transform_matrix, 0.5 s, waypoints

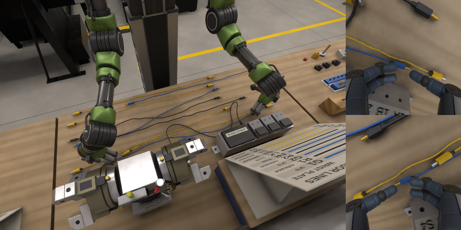R 459 -407 25, 5 -1 -100, 33 94 1, 22, tips 0 -20 129, 12 19 131, -12 19 131. L 469 347 23, 5 1 -100, -33 94 -1, 22, tips 0 20 129, 12 -19 131, -12 -19 131. Base. Camera 757 -206 691, -52 18 -84, 35 94 -1
right matrix: -0.942 0.333 0.050 0.459 0.333 0.943 -0.009 -0.407 -0.051 0.008 -0.999 0.025; gripper: 0.022; thumb: 0.000 -0.020 0.129; index: 0.012 0.019 0.131; middle: -0.012 0.019 0.131
left matrix: -0.943 -0.329 0.049 0.469 -0.328 0.944 0.010 0.347 -0.050 -0.007 -0.999 0.023; gripper: 0.022; thumb: 0.000 0.020 0.129; index: 0.012 -0.019 0.131; middle: -0.012 -0.019 0.131
base: 0.000 0.000 0.000

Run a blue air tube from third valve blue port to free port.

right matrix: -0.594 0.796 0.118 0.456 0.804 0.591 0.059 -0.398 -0.023 0.130 -0.991 0.030; thumb: 0.000 -0.020 0.130; index: 0.012 0.020 0.131
left matrix: -0.575 -0.811 0.112 0.465 -0.818 0.573 -0.051 0.338 -0.023 -0.121 -0.992 0.028; middle: -0.012 -0.020 0.131
